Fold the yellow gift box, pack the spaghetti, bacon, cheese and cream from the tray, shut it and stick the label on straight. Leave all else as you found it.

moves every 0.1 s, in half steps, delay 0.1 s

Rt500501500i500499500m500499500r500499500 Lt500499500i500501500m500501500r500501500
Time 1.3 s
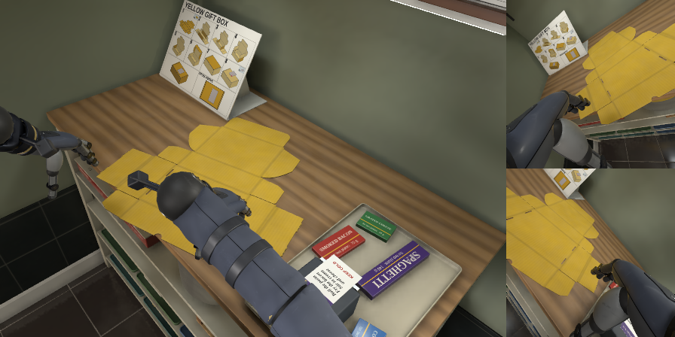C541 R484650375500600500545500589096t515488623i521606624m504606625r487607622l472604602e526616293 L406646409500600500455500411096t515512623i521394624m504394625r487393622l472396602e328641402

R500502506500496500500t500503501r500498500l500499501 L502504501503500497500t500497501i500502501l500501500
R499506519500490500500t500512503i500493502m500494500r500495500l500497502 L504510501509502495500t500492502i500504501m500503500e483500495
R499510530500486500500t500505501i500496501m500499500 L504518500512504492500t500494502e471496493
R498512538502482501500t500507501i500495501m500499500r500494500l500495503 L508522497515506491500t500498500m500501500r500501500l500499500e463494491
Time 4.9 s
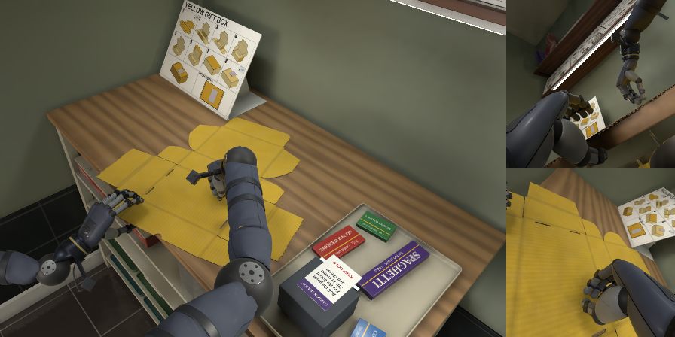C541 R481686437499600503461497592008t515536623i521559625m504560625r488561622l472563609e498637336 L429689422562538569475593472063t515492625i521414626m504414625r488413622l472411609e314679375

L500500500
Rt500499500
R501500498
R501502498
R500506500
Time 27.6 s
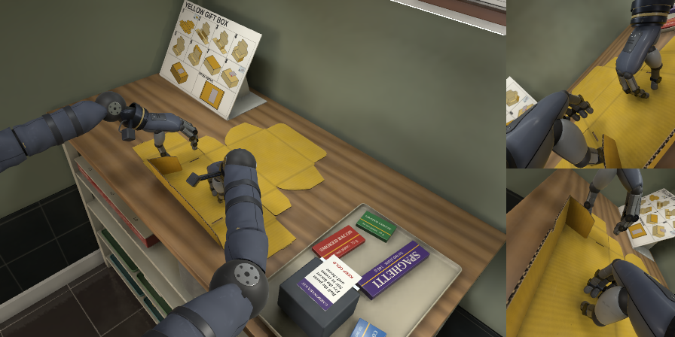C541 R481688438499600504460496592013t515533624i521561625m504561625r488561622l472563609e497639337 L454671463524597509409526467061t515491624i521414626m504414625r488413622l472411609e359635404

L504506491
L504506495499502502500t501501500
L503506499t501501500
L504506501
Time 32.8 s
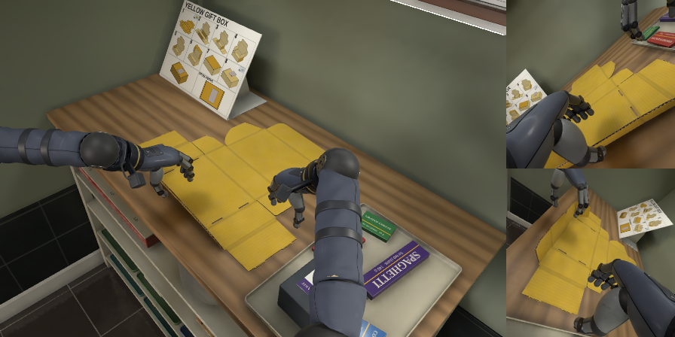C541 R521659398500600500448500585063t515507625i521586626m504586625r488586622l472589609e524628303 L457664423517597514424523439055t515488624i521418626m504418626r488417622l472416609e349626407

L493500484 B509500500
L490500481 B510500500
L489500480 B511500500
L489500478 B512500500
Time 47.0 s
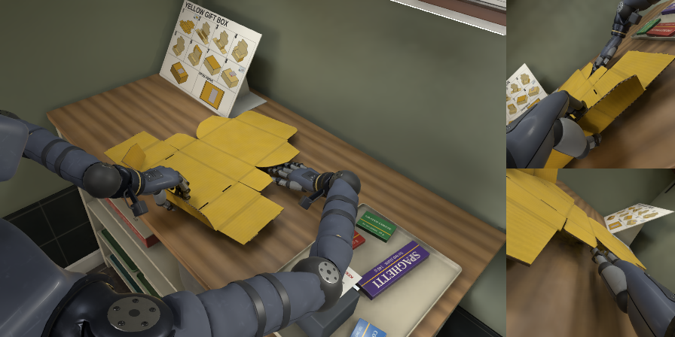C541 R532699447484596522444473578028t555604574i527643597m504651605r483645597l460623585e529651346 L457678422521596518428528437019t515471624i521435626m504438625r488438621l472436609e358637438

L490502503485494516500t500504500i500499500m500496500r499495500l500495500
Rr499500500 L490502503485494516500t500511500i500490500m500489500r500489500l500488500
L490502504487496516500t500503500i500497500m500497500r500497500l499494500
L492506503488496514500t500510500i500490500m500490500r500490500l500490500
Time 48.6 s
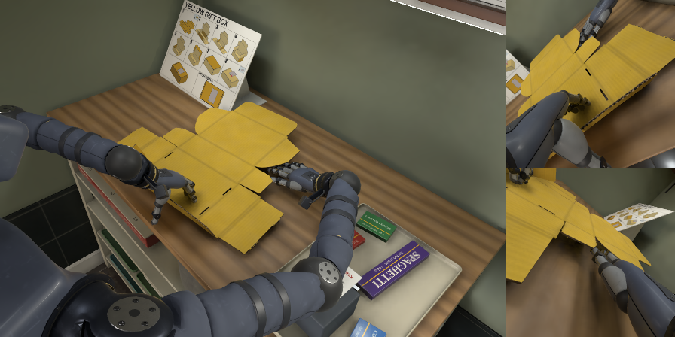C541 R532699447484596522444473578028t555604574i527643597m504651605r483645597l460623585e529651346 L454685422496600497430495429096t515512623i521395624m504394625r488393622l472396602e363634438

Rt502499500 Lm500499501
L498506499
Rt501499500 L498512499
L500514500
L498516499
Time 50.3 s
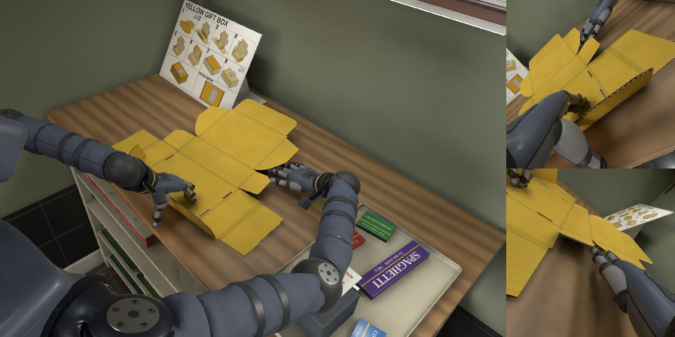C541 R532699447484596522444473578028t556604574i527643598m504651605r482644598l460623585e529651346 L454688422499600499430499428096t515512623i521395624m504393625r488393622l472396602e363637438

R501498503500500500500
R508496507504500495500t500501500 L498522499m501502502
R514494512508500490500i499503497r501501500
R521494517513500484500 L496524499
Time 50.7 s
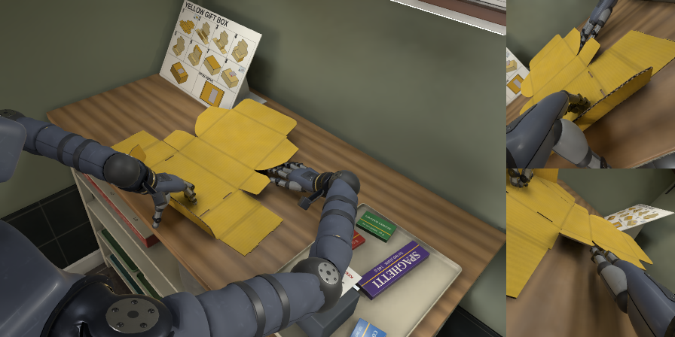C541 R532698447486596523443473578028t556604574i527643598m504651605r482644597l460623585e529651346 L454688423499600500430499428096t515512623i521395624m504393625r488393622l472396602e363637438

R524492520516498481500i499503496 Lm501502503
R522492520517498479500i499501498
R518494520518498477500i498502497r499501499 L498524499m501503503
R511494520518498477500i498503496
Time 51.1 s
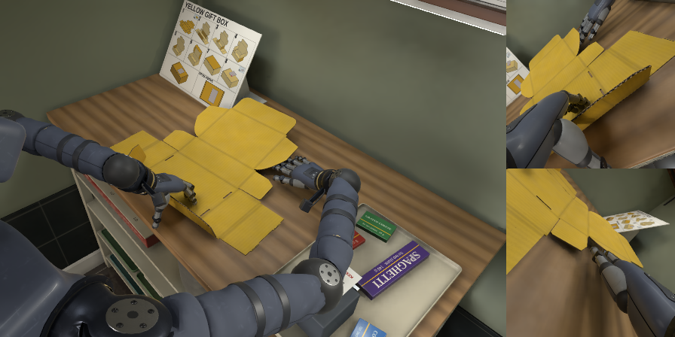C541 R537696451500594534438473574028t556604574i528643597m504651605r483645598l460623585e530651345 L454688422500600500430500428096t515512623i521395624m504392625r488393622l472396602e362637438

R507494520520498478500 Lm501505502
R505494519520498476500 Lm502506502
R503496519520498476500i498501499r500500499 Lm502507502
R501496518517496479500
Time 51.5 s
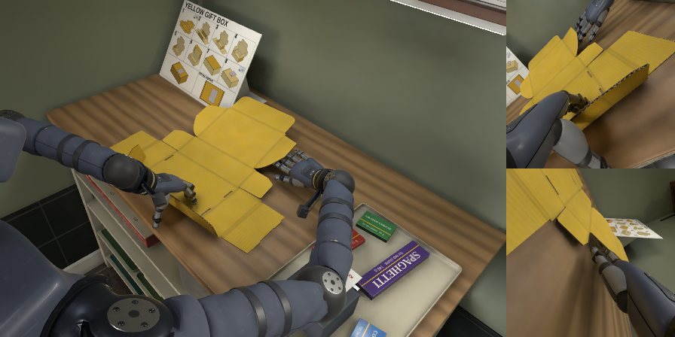C541 R540694455516587547432475569029t556604574i526645594m504651605r482645598l460623585e531652342 L454688423500600500430500428096t515513623i521395624m503391625r488393622l472396602e362637438

R500498517510496485500i501498502r500502496 L497526497m502508502
R494498519506498491500i501498503r500502497
R487500521503498497500r500501498 Lm502509503
R481498525r500502498e493492517
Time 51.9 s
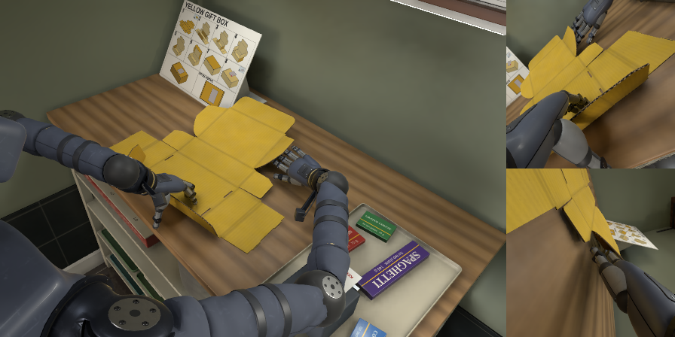C541 R540693459524580555428477565029t556604574i526644595m504651605r482644598l460623585e530654342 L454688423500600501430500428096t515513623i521395624m503391624r488393622l472396602e362637438

R476498527501498498500 Lm502510503
R472496527m500502497r500503497 Lm503510503
R467498528m500503495 Lm503510503
R467496528500496500500m500504494r500504496
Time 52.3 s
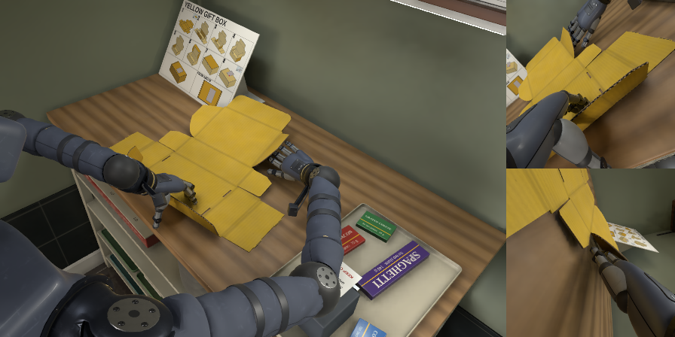C541 R535692464525579556427477564028t556604574i526644597m504650606r482643599l460623585e529653346 L454688423500600501431501428096t515513623i521395624m503393625r488393622l472396602e362637438

R465494527500494500500m500505493
R469492524500494500500m500505492r500504495
R470490520500494500500i501499501m500505492 Lm504506503
R470490516498494499500m500506490r501505494 Lm504505503
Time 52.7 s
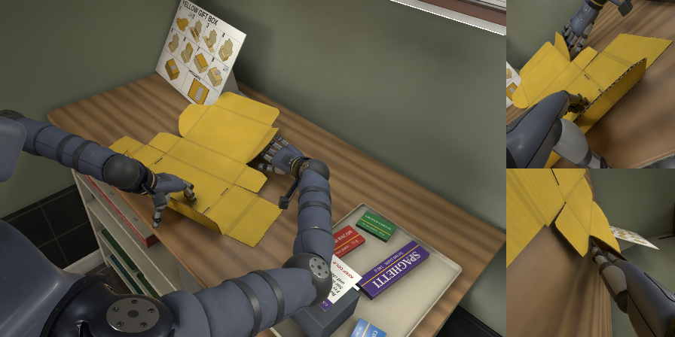C541 R529691468524579557425477562027t556604574i526643597m504649607r482643599l460623585e526652350 L454688423500600501431501428096t515513623i521395624m503397625r488393622l472396602e362637438

R474492511 Lm505503503
R477490504496496500500i500501499m501506489 Lm505501503
R477490499495496502500m501507490 L500526496
R475490497494496504500m503509488 Lm505499502
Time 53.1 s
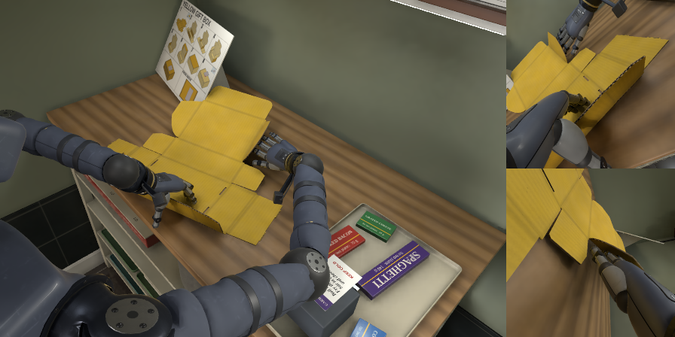C541 R525689470523580556424478562027t556604574i527643598m502649605r482647595l460623585e525651352 L454688423500600501431501428096t515512623i521395624m503399626r488393622l472396602e362637438

R477490493492496503500i500501498m504508491r500499502 L500526496m506497502
R478488491493496501500i500500499m505510488r500497503 Lm506495501
R477488487496496500500i500501498m506507493 L500524496m505493501
R475488481495496502500i500501500m506509489r500498502e517484485 Lm505491501
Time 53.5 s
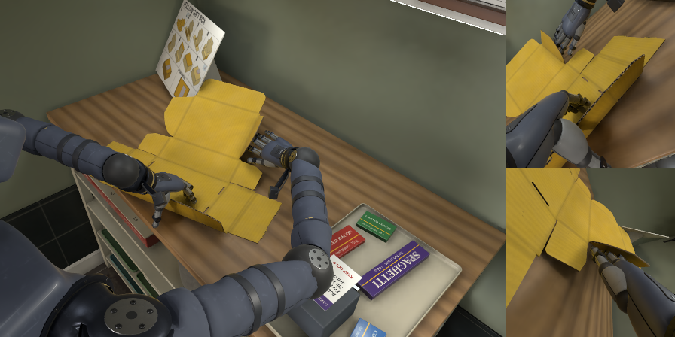C541 R521687468521583552425479562028t556604574i526643597m501652601r483647596l460623585e527649352 L454688423500600501431500428096t515512623i521395624m504401626r488393622l472396602e362637438

R474490479493498501500i500500501m507505495 Lm505490500
R476490480493498501500i501500500m508504496 Lm504488500
R476494480i501499501m508503497 Lm504487499
R480496481496496500500i502499500m508503497 Lm504487499
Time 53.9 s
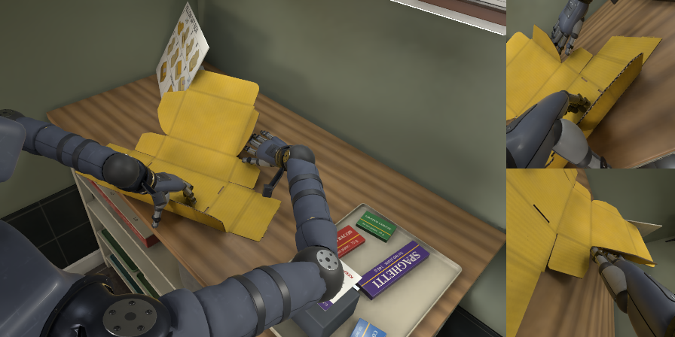C541 R517684464520585549426480564029t556604574i525642599m502654600r483645597l460623585e530646348 L454688423499600500431500428096t515512623i521395624m505400626r488393622l472396602e362637438

R483496484i502502498m507503497 Lm504486499
R487500490497496501500i502503497m507504495 Lm503486499
Ri503504496m507503497 Lm503486499
R493504501498496499500i504505494 Lm503486499
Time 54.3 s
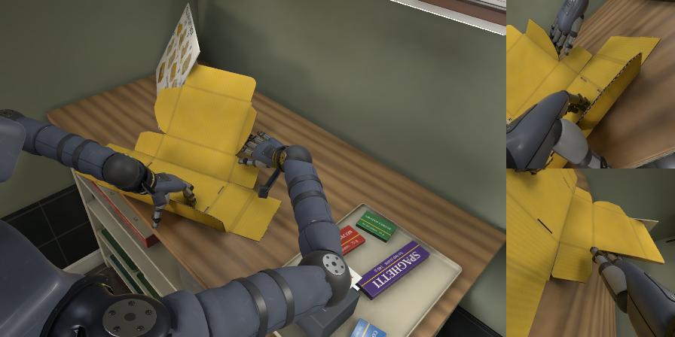C541 R515682460519586547426481565028t556604574i525641600m505654601r483645598l460623585e532645345 L454688422499600500431500428096t515512623i521395624m505397626r488393622l472396602e362637438

Ri505506492
Ri505504494m503503496 Lm502488499
Ri505504494m502502497 Lm501492499
L499524502m500494499
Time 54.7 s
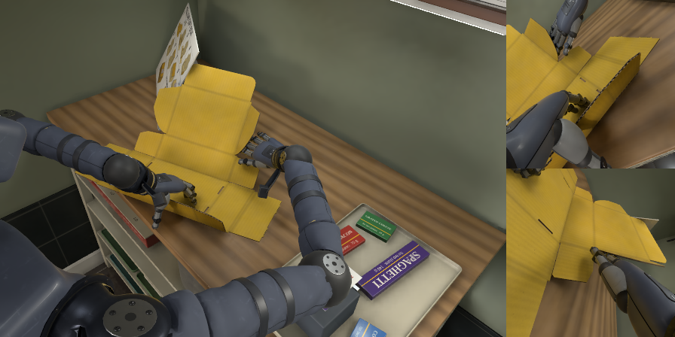C541 R515683460519586547426481565030t556604574i525642599m509656599r483645598l460623585e532645346 L454688422499600500430500428096t515512623i521395624m506389625r488393622l472396602e363637438

Ri505504493m501502497 L499524502m500496500
Ri505504492m500503496 Lm500498500
Rm499503496 Lm500500501
Ri505504491m499502497 Lm500501501
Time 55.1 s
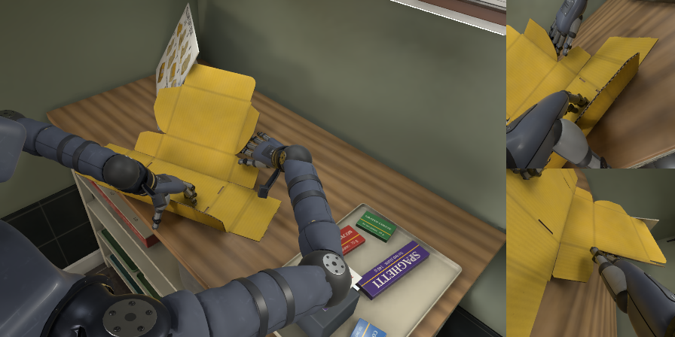C541 R515683460519586547426481565029t556604574i526642600m508655600r483645598l460623585e532644346 L454688422500600500430500428096t515513623i521395624m505387624r488393622l472396602e362637438

Ri504505492m498501498 L497524503m500502502
Ri504508490m498500499 Lm499503502
R493500501i503506494m497498502 L497524501m499504502
Ri503508490m498497503 Lm499506502
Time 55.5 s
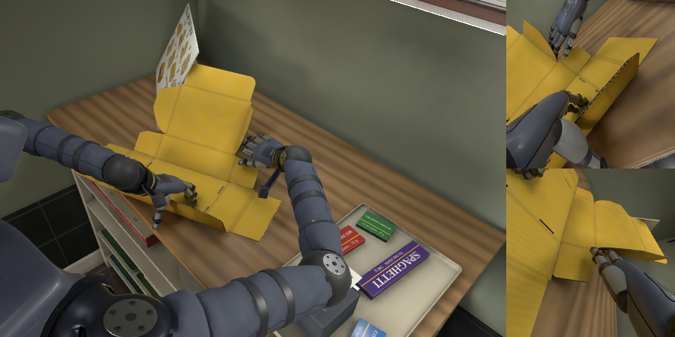C541 R515683460519586547426482565030t556604574i527641597m506657598r483645598l460623585e532645346 L454688422500600500430500429096t515513623i521395624m505388624r488393622l472396602e362637438

Ri503505495m499497504 Lm500506503
Ri503507492 Lm500507503
Lm500508503
Ri503505494 Lm500509503
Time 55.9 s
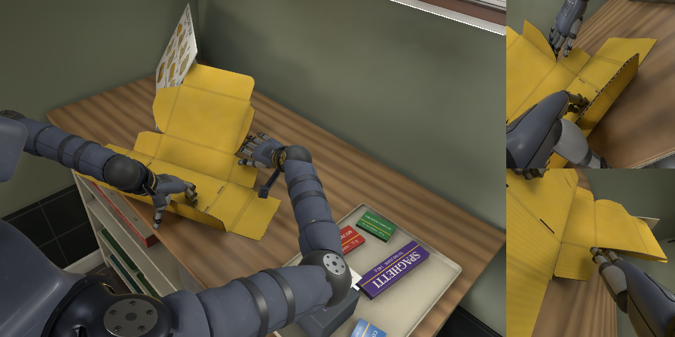C541 R515683460519586547426482565029t556604574i527643597m504653601r483645598l460623585e532644346 L455688422500600500430500429096t515513623i521395624m504389624r488393622l472396602e362637438

Ri502504495 Lm500509504
Ri502503496 Lm500510504
Ri502503496 Lm500510504
Ri502503496 L494526500m500511504
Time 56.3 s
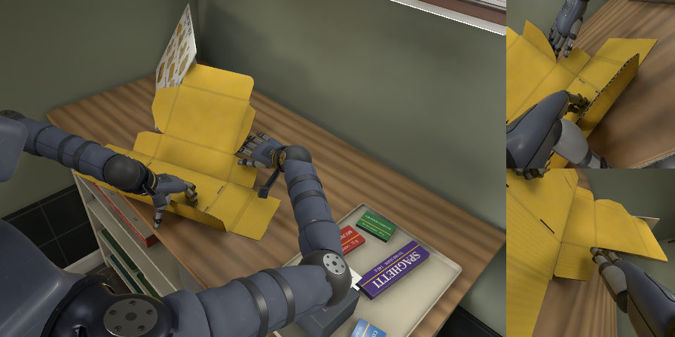C541 R515683460519586547426482564029t556604574i527643597m504653602r483645598l460623585e532644346 L455688422500600501430501429096t515512623i521395624m504390624r488393622l472396602e362637438

Ri502503496 Lm500512503
Lm500512503
Ri502503496 Lm500513503
Ri502503497
Lm500514503
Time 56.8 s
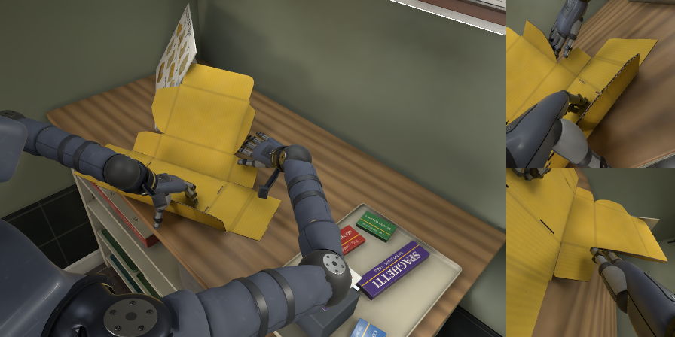C541 R515683460519586547426482564029t556604574i527642597m504653602r483645598l460623585e532644346 L455688423501600501430501429096t515512623i521395624m504391625r488393622l472396602e362637438

Ri502504496
Ri502504495
Ri502505494 Lm500515503
Ri502505493 Lm500515504
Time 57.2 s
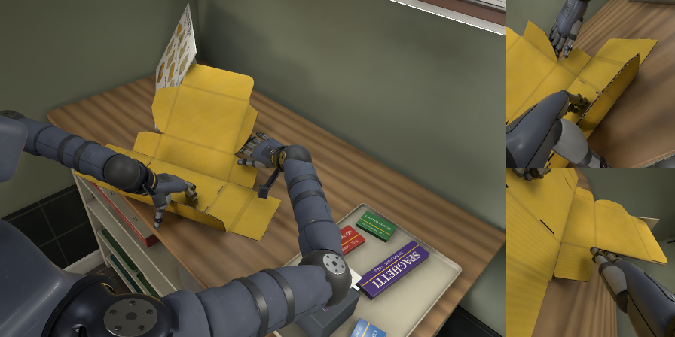C541 R515683460519586547426482564029t556604574i527643598m504653602r483645598l460623585e532645346 L455688423501600501430501429096t515512623i521395624m504391625r488393622l472396602e362637438

Ri502505494
Ri502504494 Lm500516504
Ri502505493
Lm500517503
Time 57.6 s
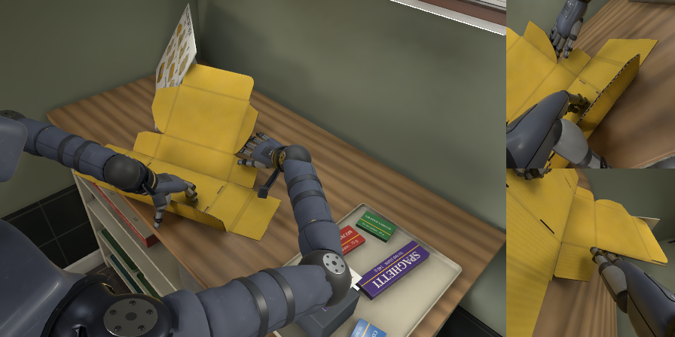C541 R515683460519586547426482564029t556604574i527643598m504653602r483645598l460623585e532644346 L455688423501600501430501429096t515512623i521395624m504391625r488393622l472396602e362637438

Ri502505493
R496498499 L492526493m500517503
R498496495i502504494 L493526491m500517503
R499496491502498501500 L494526487m500518503
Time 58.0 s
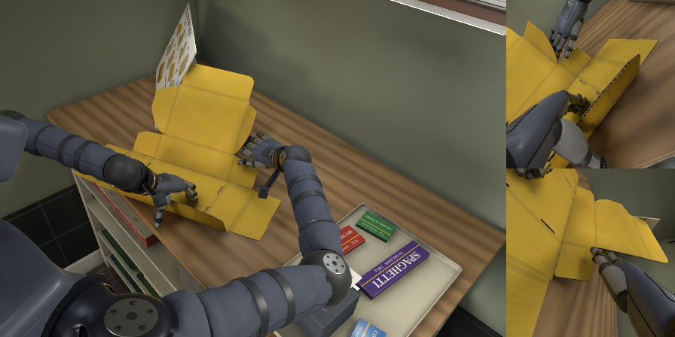C541 R515683460519586547425482564029t556604574i527644597m504653602r483645598l460623585e532644346 L455688423501600501430501429096t515512623i521395624m504392625r488393622l472396602e363637438

R501496487 L496526483
R502498486502498501500i502503495 L497526481m501518503
R503498486 L499526482
R503500486502498501500 L500526478
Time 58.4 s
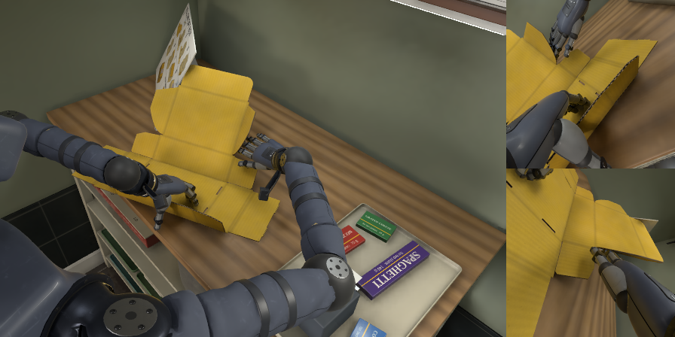C541 R515682458520586548425482564029t556604574i527644595m504653602r483645598l460623585e533644343 L455688421500600501430501428096t515512623i521395624m501393625r488393622l472395602e364638438

R505500487i501502498 L501524477m504518503
R506498485 L501524477
R505498487502500501500 L502526479
R505498487 L502526479
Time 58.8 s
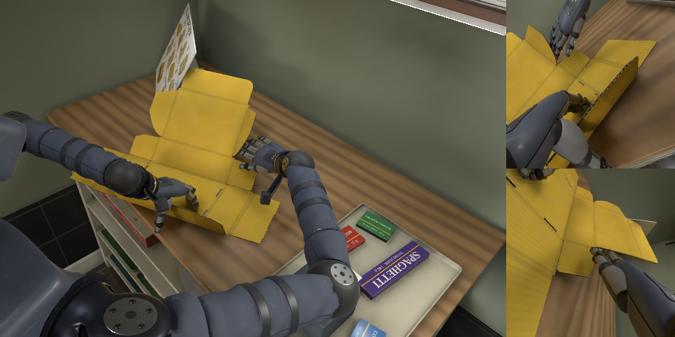C541 R516682455519585548425481563029t556604574i527643596m504653602r483645598l460623585e535645340 L456688419500600501431501428096t515512623i521395624m500394625r487393622l472395602e366638437

R505498487i501503497 L502526479m505515503
R504500489502498501500 L502526479m506514503
R504500491 L502526479
R503500493 L502526479
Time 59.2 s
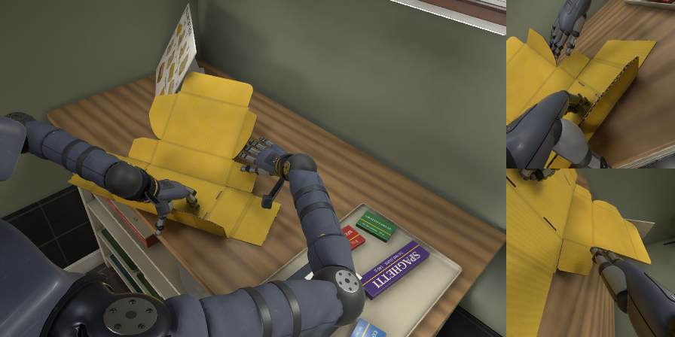C541 R517682452520585549425481563029t556604574i527644597m504653602r483645598l460623585e536645337 L457688417500600501431501427096t515512623i521395624m500396625r487393622l472395602e368638437

R501502496500500500500i500503497 Lm507512503
R501502498
Lm508512503
Ri501503495 Lm508511503
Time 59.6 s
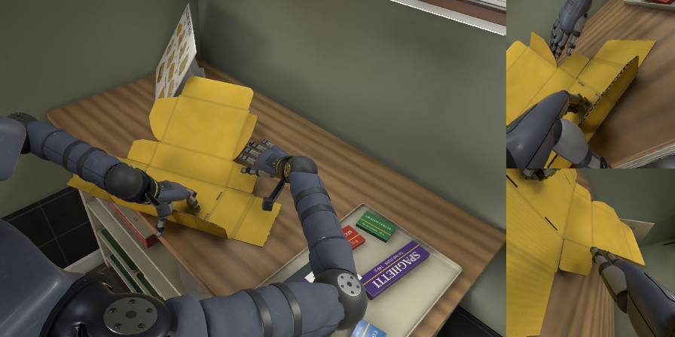C541 R517682451520585549425481564029t556604574i527644597m504653602r483645598l460623585e537645336 L457688416500600501432501427096t515512623i521395624m501396625r487393622l472395602e369639437

Lm508511503
Lm509511502
Ri500503496 Lm508510502
Ri500504495
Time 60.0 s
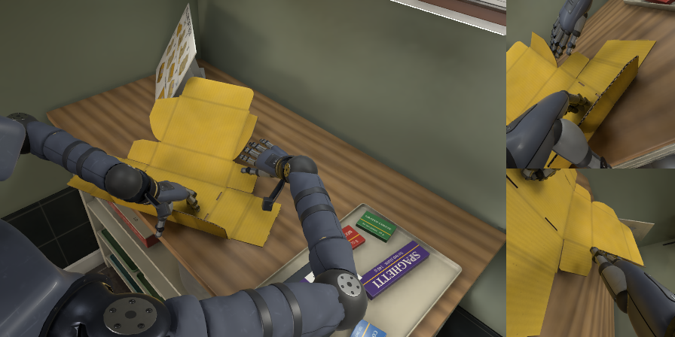C541 R517682451520585549425481564029t556604574i527643598m504653602r483645598l460623585e537645336 L457688416500600501432501427096t515512623i521395624m503396625r488393622l472395602e369639437

Ri500504494m500501499 L501526487
Lm506509503
Ri500504494 Lm506508503
Ri500502497
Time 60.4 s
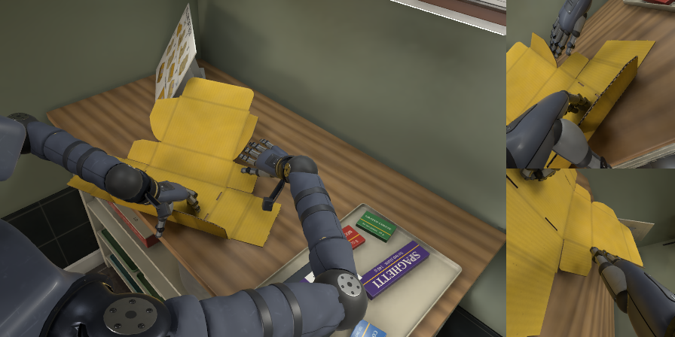C541 R517682451520585549425481563029t556604574i527645596m504652604r483645598l460623585e537645336 L457688416500600501432501427096t515512623i521395624m505396625r488393622l472395602e369639437

R504502501i500501499
R509504499m501503497 Lm505508503
R516506498m501503496
R525510497 Lm504507503
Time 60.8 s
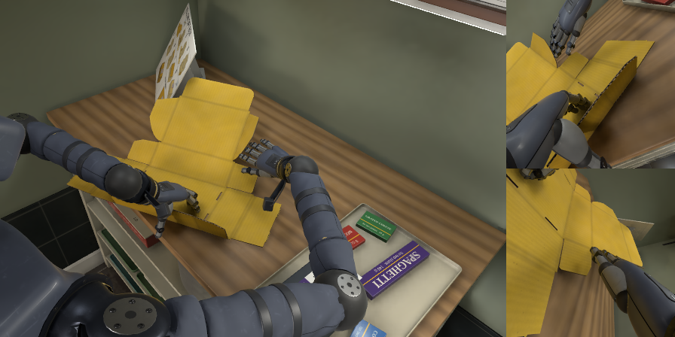C541 R518682451520585549425481563030t556604574i527645595m504652603r483645598l460623585e537645335 L457688415500600501431501427096t515512623i521395624m506395625r488393622l472395602e369639437

R530512495m500503497
R532512491m500502498 Lm504507503
R532512489m500501499
R532510491m500499501e505498487 Lm504506502
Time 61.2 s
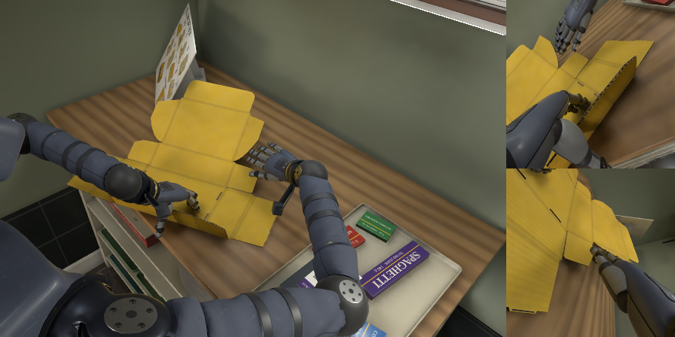C541 R523684449520585550425481563031t556604574i527646595m505655601r483645598l460623585e537646334 L457688415500600501431501427096t515512623i521395624m505395626r488393622l472395602e369639437

R527508492m500499501
R522504489497500501500 Lm504506502
R518502481494500504500
R515500474489500506500 Lm503506503
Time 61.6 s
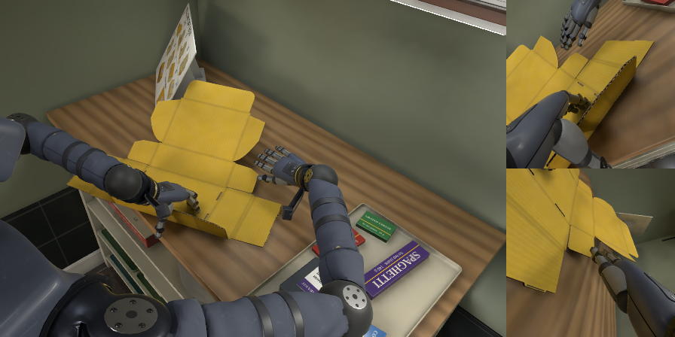C541 R528684446519585549425481563030t556604574i527646595m505654602r483645598l460623585e538646331 L457688415500600501431501427096t515512623i521395624m505394625r488393622l472395602e369639437

R509498467484500507500
R505496461479500509500
R505496457477502510500 Lm503505502
R503498456476502512500
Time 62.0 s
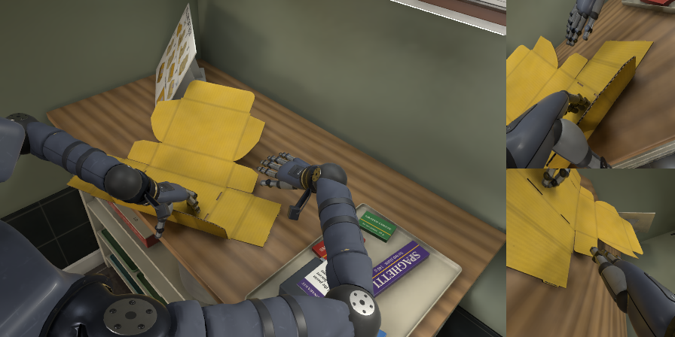C541 R529683437514592537426485566030t556604574i527646595m505654602r483645598l460623585e540643328 L457688415500600501431501427096t515512623i521395624m504394625r488393622l472395602e369639437

R498500456476500512500 L500524496
R494500461478500511500
R494500467481500510500 L499522497m504505503
R488504471484500507500e506486491 L498520499
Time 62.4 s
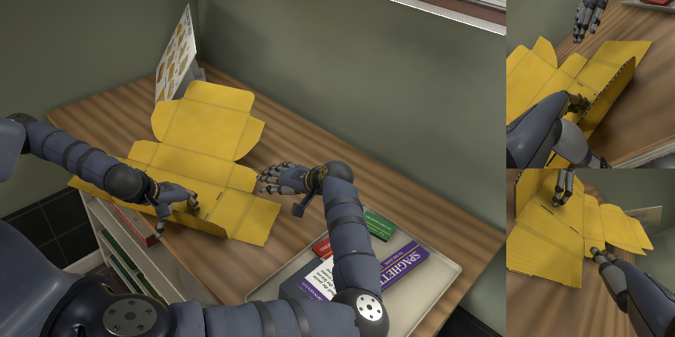C541 R528683427507597522428490568030t556604574i527646595m505654602r483645598l460623585e541640324 L457688415500600501431500428096t515512623i521395624m504394625r488393622l472395602e369639437

R484508474485500505500
R481512477485500505500 L498518499
R474516479487500506500 L497518501
R471522482488500504500 L499518502m502504502
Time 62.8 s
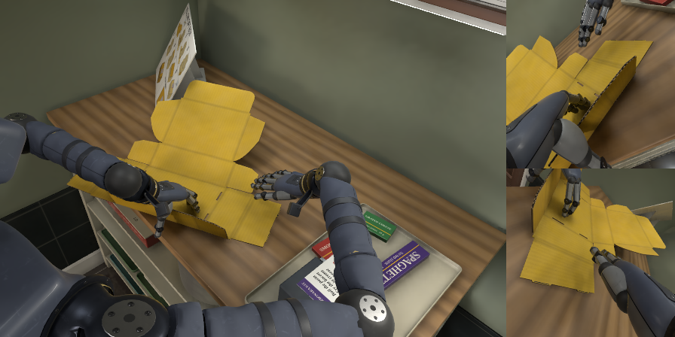C541 R523684421504599512428495569030t556604574i527646595m505654602r483645598l460623585e542639323 L457688415499600500431500428096t515512623i521395624m505394626r488393622l472395602e369639437

R470522484488498504500 L500518500e500496500
R471522486490498504500 L500518500m501503501
R474522490490500503500 Lm500503501
R478520491493500501500 Lm500502501
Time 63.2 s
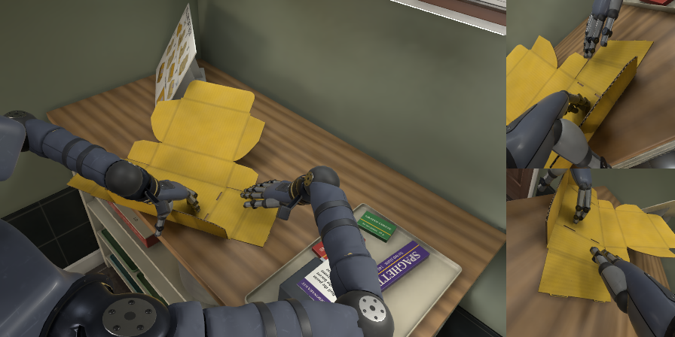C541 R517689416501600503427498569030t556604574i527646595m505654602r483645598l460623585e542639322 L457688416499600499430499428096t515512623i521395624m506396626r488393622l472395602e369637437

R483514493495500502500 Lm500501501
R493510497 Lm500501501
Lm500501501
Lm500500501
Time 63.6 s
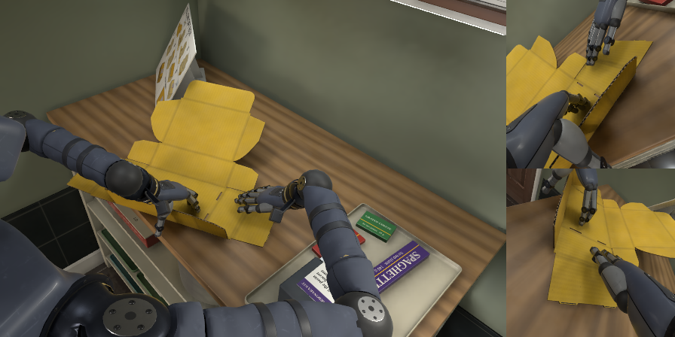C541 R514691415500600500428500569030t556604574i527646595m505654602r483645598l460623585e542640322 L457688415499600499430499428096t515512623i521395624m505395626r488393622l472395602e369637437

hold
Lm499500501
hold
Lm499499501
R502504505
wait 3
Lm500499500
R503508503
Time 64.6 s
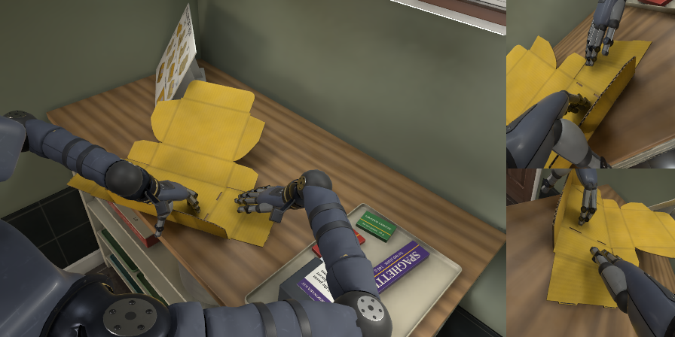C541 R514691415500600500427500569030t556604574i527646595m505654602r483645598l460623585e542640323 L457688415499600499430499429096t515512623i521395624m504395625r488393622l472395602e369637437

R503514503 Lm499498501
R501516503
R501514503
R501514503
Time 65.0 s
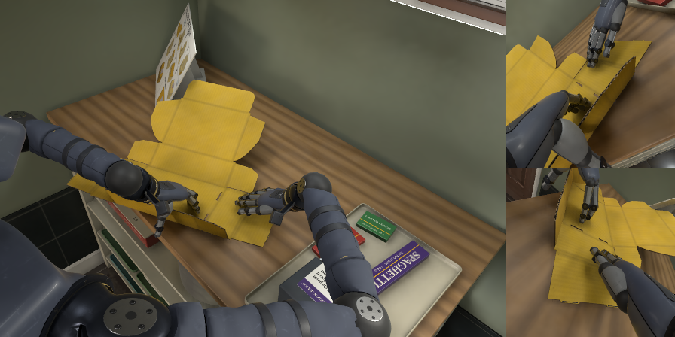C541 R514694415500600500428500569030t556604574i527646595m505654602r483645598l460623585e542641323 L457688415499600499430498429096t515512623i521395624m504394625r488393622l472395602e369637437

R501514503
R501514503 Lm500498501
R501516503m500498502
R501518503 Lm500498501
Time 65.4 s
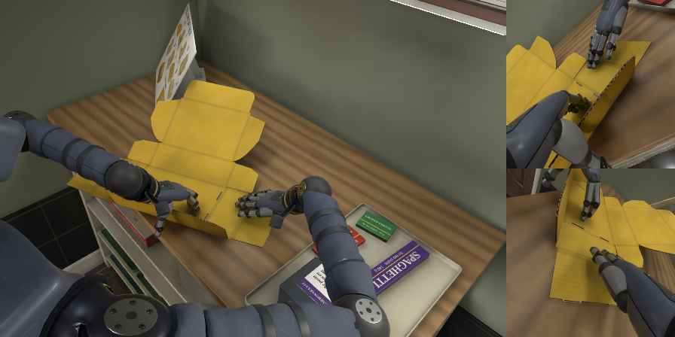C541 R514695415500600501428499569031t556604574i527646595m505656599r483645598l460623585e541642323 L457688415499600499430498429096t515512623i521395624m504394625r488393622l472395602e369637437

R501520503m499497504
R499522502m499497504 Lm500498501
R500502504498500499500r499499501 L502502505500500500500
R501500503494500498500i500499501m499495507
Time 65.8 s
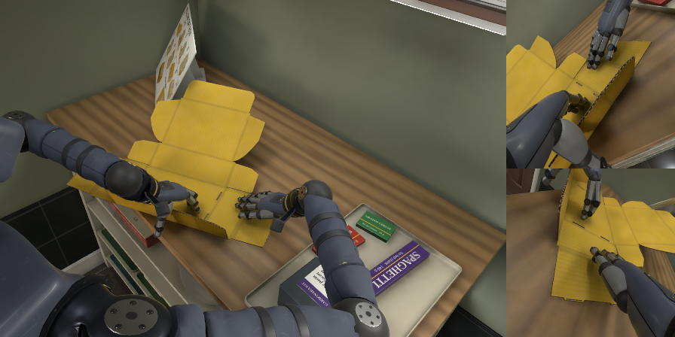C541 R514697415498600504428496569032t556604574i527646594m505657597r483646596l460623585e541643322 L457688415499600499430499429096t515512623i521395624m504394626r488393622l472395602e369637437

R501502503i501500500m499494507
Ri500499500m499495506 Lm500501499
Ri500499501
Ri500498502m499495506 Lm500502499
